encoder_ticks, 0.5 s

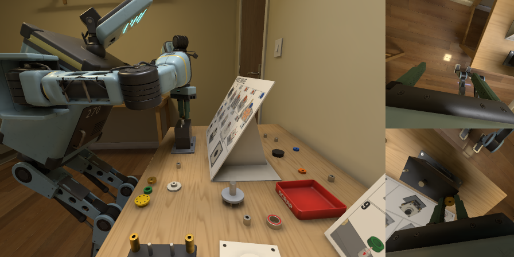R joints 121 13 -78 95 -92 102 -148, 485 -4 116, 0 0 -100, -76 65 0, 23. L joints 137 66 -73 108 105 -115 47, 448 363 248, 0 0 -100, 0 -100 0, 110. Torso joints 299. Base. Camera 570 -757 297, -6 95 -30, 100 5 -5
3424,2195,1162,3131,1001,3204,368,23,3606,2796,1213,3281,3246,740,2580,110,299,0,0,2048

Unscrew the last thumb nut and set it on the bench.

3453,2200,1128,3131,1028,3174,370,17,3605,2797,1212,3282,3245,742,2580,110,301,0,0,2048
